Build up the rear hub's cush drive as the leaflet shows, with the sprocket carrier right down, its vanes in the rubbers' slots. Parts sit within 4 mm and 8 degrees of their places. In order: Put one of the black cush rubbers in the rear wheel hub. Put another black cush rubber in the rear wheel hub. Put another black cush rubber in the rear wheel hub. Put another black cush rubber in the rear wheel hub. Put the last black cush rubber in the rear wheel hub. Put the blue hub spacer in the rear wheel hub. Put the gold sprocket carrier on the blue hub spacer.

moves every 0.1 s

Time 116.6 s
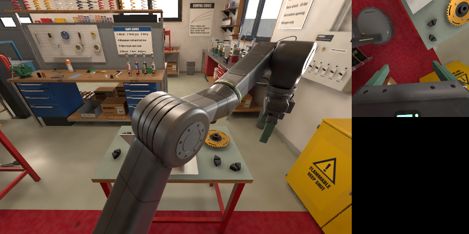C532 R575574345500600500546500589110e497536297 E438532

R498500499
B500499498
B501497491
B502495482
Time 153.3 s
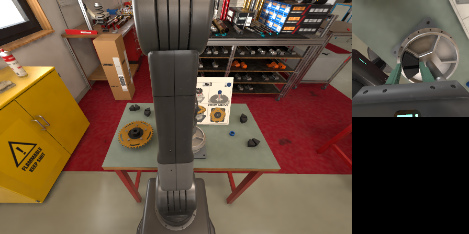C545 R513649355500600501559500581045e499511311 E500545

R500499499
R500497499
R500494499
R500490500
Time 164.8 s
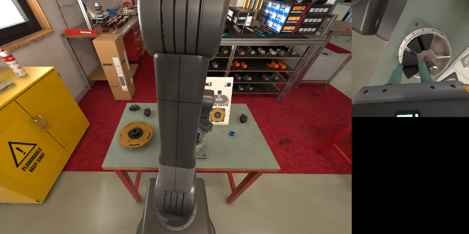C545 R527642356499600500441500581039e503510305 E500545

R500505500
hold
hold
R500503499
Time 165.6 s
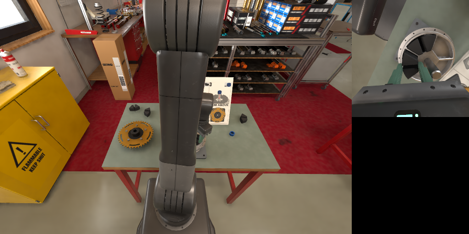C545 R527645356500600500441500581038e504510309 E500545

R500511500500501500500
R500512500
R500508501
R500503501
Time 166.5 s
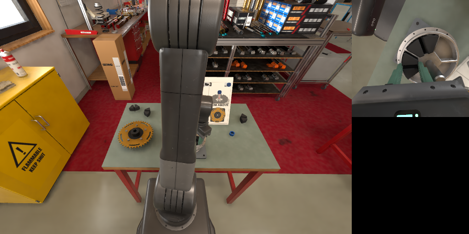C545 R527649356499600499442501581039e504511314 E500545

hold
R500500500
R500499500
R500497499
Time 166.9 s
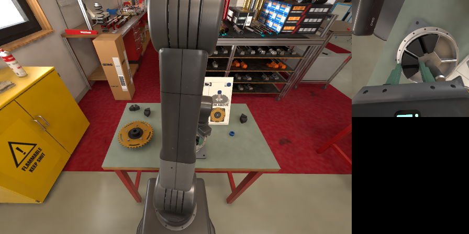C545 R527649356500600500442500581045e504511313 E500545

R500494499
R500490500
R500485500
R500477499
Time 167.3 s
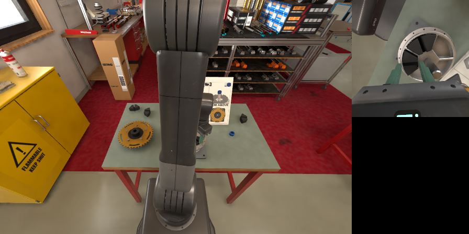C545 R527644356500600500442500581045e503510308 E500545

R501471498
R501468498
R500470499
R500481500
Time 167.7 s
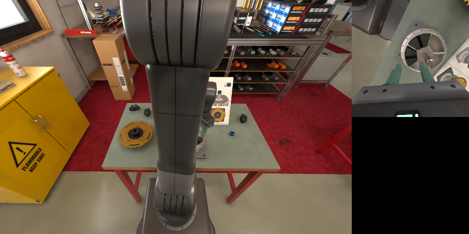C545 R527631355500600500442500581045e501508294 E500545

hold
hold
hold
R503500501500502500500
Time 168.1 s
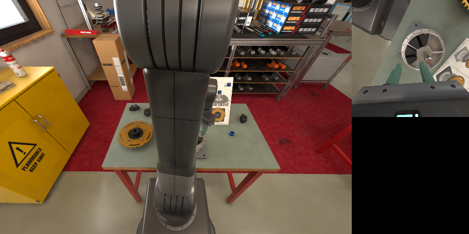C545 R527630355500600500442500581045e501508293 E500545

R507500503500505500500
R511501505500508500500
R514501506500511500503
R518501508500513500500
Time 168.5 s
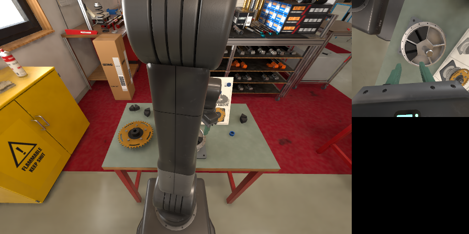C545 R532630357500600500452500588045e502508296 E500545

R522501509500515500500
R525501510500517500500
R525502511500518500500
R525502512500518499500
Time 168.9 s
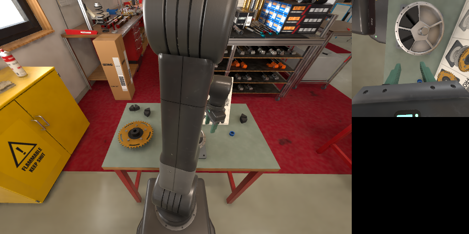C545 R543631362499600500476500597048e506509304 E500545

R525501512500518499503
R525501511500519500500
R526501510500519500500
R526501510500518499500
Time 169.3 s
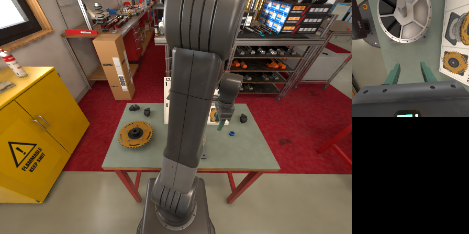C545 R554631367499600500505500600051e512512312 E500545

R525501510500518499500
R525501511500518500500
R526501511500518500503
R525501510500518499500
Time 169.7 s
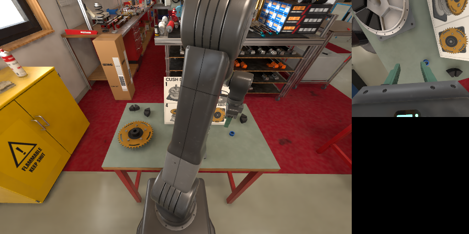C545 R566632372499600500532500595051e518514319 E500545

R525501510500518499504
R525501510500518500500
R525501511500518500500
R524501511500518499500
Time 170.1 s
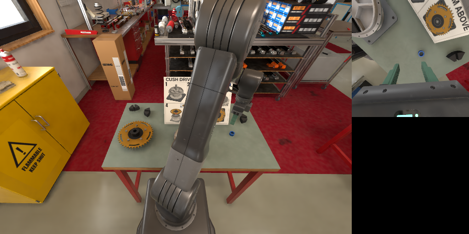C545 R577633377499600500558501582055e525518325 E500545

R524501510500518499503
R525501510501518500500
R525502510501518500500
R524502511500518500500
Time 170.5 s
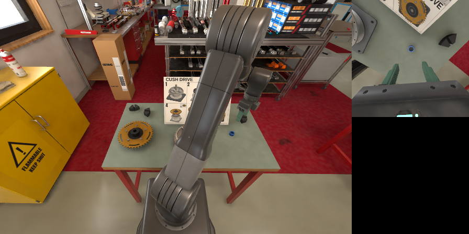C545 R589634382499600500578500562058e532523330 E500545

R524502512500518499500
R523504514500518499500
R522505515500518500503
R520506516500518500500
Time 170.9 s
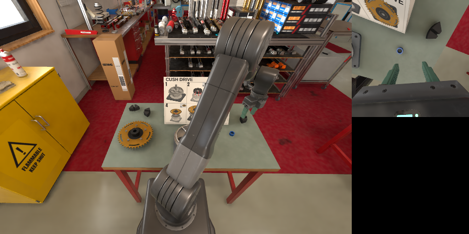C545 R600636388499600500593500538058e539529337 E500545

R518508518500518500504
R517510521500518499500
R516513523500518499500
R513516526501518500500
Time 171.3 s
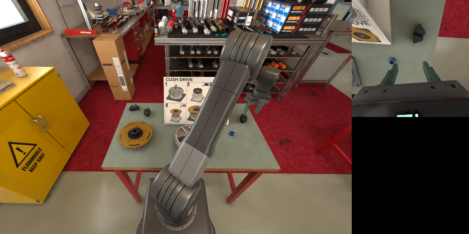C545 R608640397500600499599500511062e546537345 E500545

R511519528501518500500
R509521529500518499500
R508522528500516499500
R507522522501513500500
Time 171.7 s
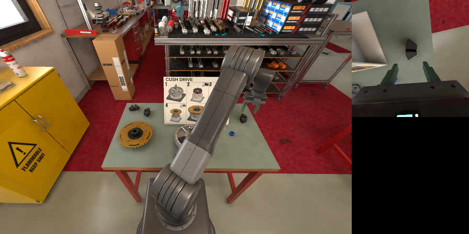C545 R612650410500600499599500483062e551550355 E500545

R505522515501510500500
R502519508
R499514502
R499507500
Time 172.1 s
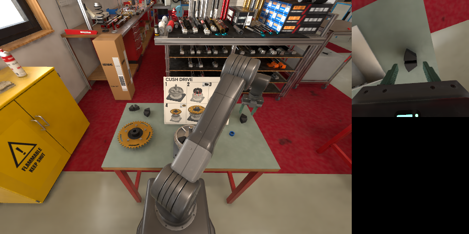C545 R614659415500600500597500475062e553557359 E500545

hold
hold
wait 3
R498498498
hold
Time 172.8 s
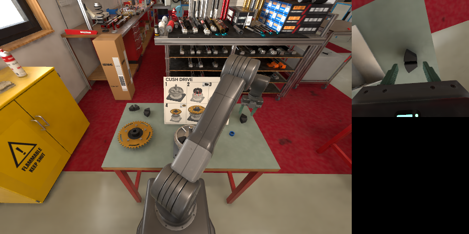C545 R614659415500600500597500475062e553557359 E500545

hold
hold
R500505498500501500497
R500511498500501500494
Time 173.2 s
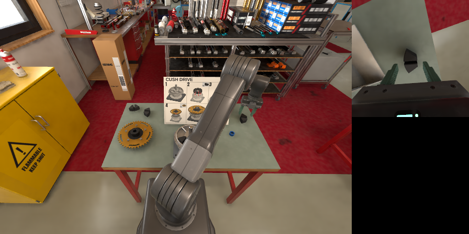C545 R614661414500600500597500474062e553557359 E500545

R499514498
R499514498500500500493
R499511498
R499507499
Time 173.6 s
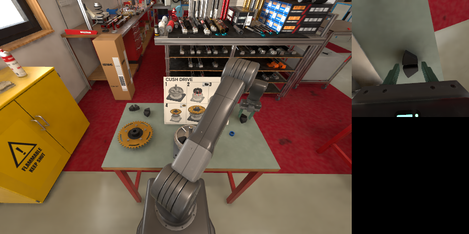C545 R614667414500600500597500474055e554560361 E500545

R499503499
hold
hold
R499499499500500500475
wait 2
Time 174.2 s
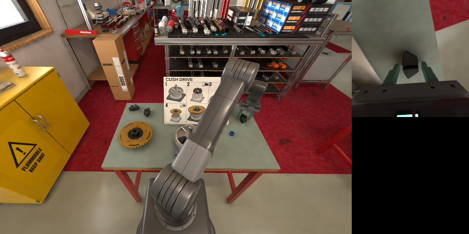C545 R614668414500600500597500474055e555561361 E500545

hold
hold
hold
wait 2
R499492499
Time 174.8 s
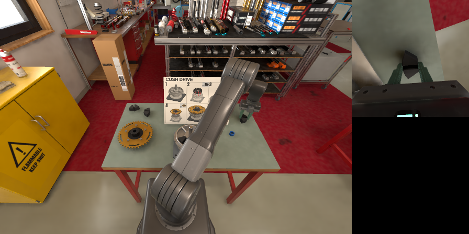C545 R614668414500600500597500474039e555561361 E500545

R499485499
R499477498
R497471496
R490466488
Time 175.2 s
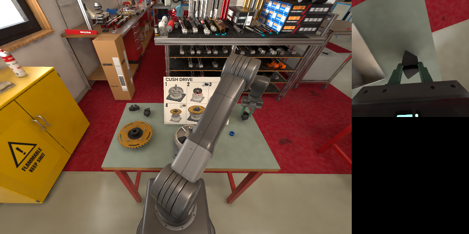C545 R613659413500600500597500474039e553556358 E500545

R483465480
R477466474
R474468470500501500500
R474469468
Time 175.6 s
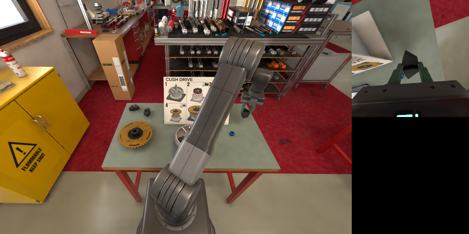C545 R604644403500600500596500474039e545539348 E500545

R473469469
R470472470
R466475472
R461481477
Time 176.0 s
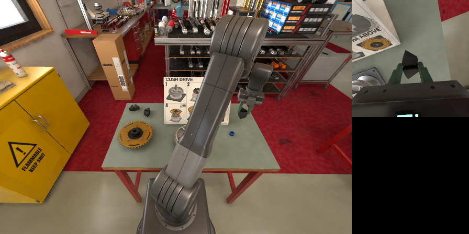C545 R591632390500600501596500473039e533525335 E500545

R455486482500501500500
R452490485
R451491485
R451492486
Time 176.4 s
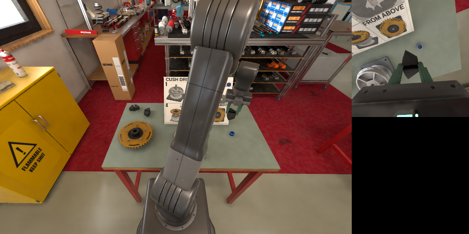C545 R571627383501600501596500472039e521517324 E500545

R451492487499501501500
R452492487
R453492487
R452493488
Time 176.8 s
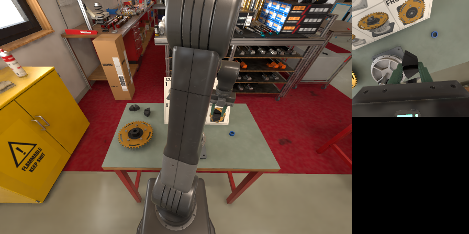C545 R550624377500600500596500471039e510512313 E500545

R451494489
R451496489500501501500
R451498489
R451499489500501500500
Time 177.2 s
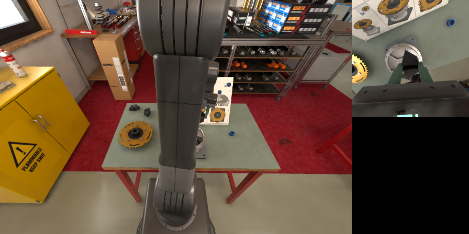C545 R528622372500600500596500471039e502509303 E500545

R452501489500502500500
R458511491
R467522494
R482528497
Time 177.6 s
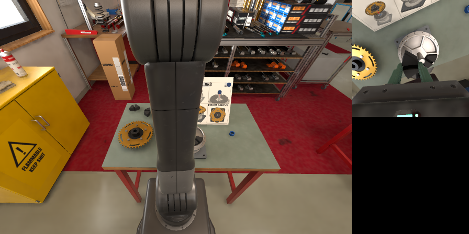C545 R510627368501600500595499469039e499509299 E500545

R494529500
R499524501
R500517500
R500508499
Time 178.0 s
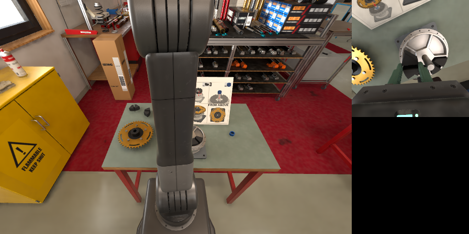C545 R508638368500600500595500469039e498510308 E500545

hold
hold
hold
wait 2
R501500500
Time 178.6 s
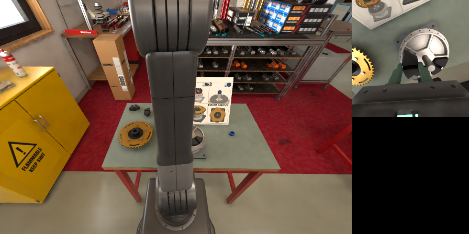C545 R508639368500600500595500469039e498510309 E500545

hold
R501500500
R500500500
hold
hold
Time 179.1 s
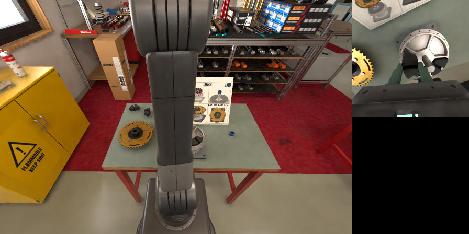C545 R509639368500600500595500469039e498510309 E500545

R499504499500501500500
R498508499500502500500
R499510500
R500509500
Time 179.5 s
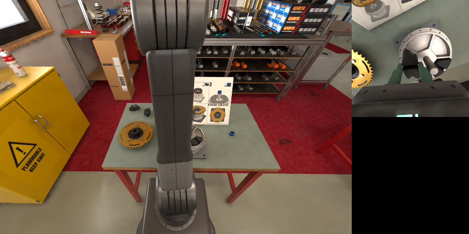C545 R508643368500600500594500467039e498511312 E500545

R500505499
R500501499
hold
hold
R500503500
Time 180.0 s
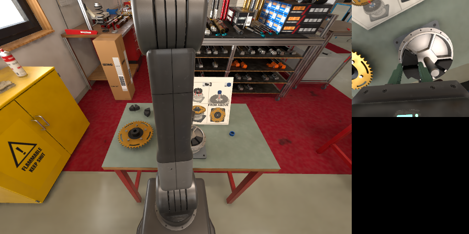C545 R508643368500600500594500467039e498511313 E500545

R499506500
R499506500
R500506499
R500506499
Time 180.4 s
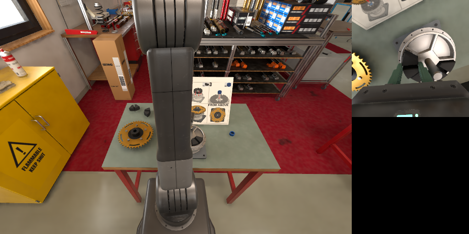C545 R508646368500600500594500467039e497512316 E500545

R500506499
R500506499
R500506499
R500504500
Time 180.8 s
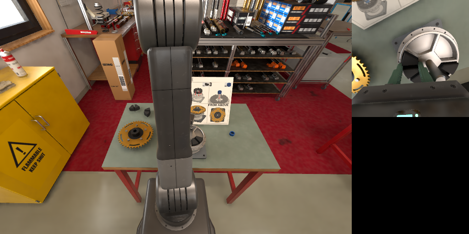C545 R508649368500600500595500467039e497513319 E500545

hold
hold
R500500500501500500514
R500499500501500500506
hold
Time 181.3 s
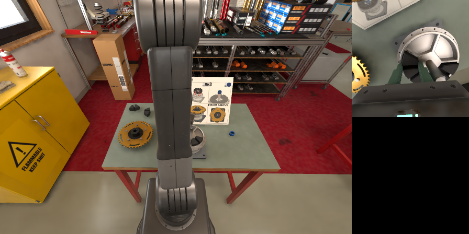C545 R508649368500600500595500467039e497513319 E500545

hold
R500499499
R499498499
R500497500
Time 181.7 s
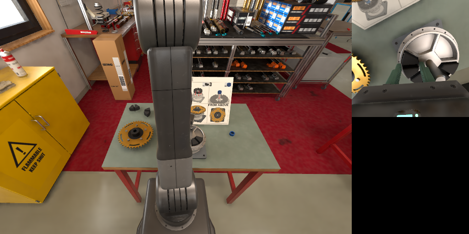C545 R508649368500600501595500467045e497513318 E500545

R500494500
R500490500
R500485500
R499478500
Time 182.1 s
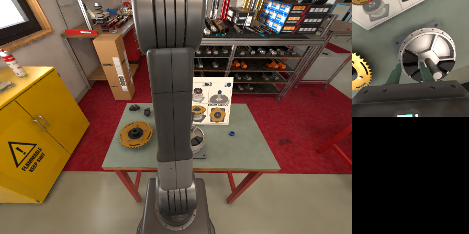C545 R508644368500600501595500467045e497511314 E500545

R499471500
R499468499
R499470499
R499481500
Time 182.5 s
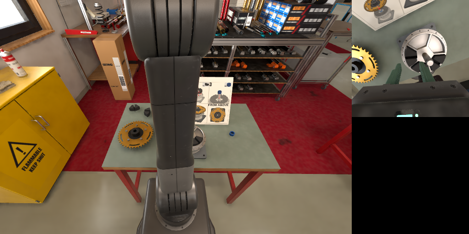C545 R507631369500600501595500467045e499509302 E500545

hold
hold
hold
R495500503
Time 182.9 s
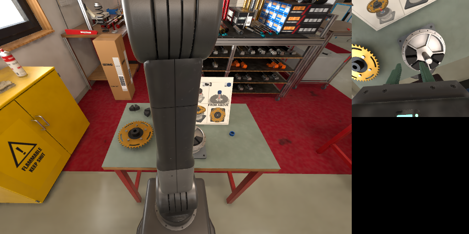C545 R507630369500600501595500467045e499509301 E500545

R489500507500499500503
R482501511500498500500
R477501514500498500505
R471501517500498500500
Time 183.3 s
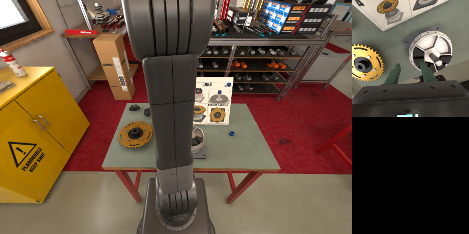C545 R500630373500600500595500469050e497509305 E500545

R465501520500497500503
R462502523500496501500
R461503524500496501500
R461503524500497500500
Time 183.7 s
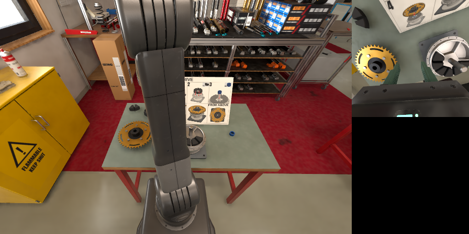C545 R483631383500600500597500474053e491512314 E500545

R460502524500497500505
R460503524500496501500
R462504525500496501500
R465506528501496501500
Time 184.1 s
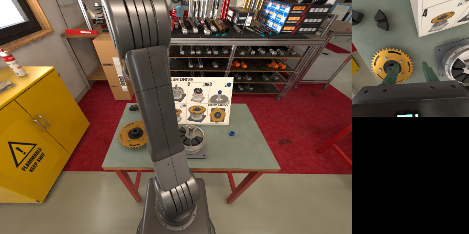C545 R466633394501600500598499480058e482516324 E500545

R469510531501496501504
R474514534500496500500
R480518537500496500500
R487521538501496501500
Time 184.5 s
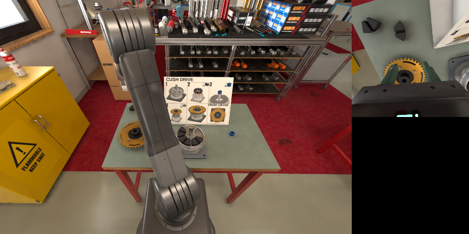C545 R454639410501600500599499486062e473525338 E500545

R492523537501496501500
R495524535500496500500
R496524532500496500500
R497523524501497501500
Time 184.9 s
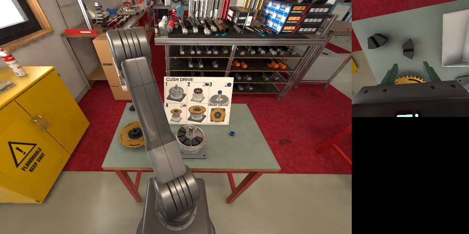C545 R450650425501600499600499492062e468537353 E500545

R498522515
R500518506
R501513501
R501507499
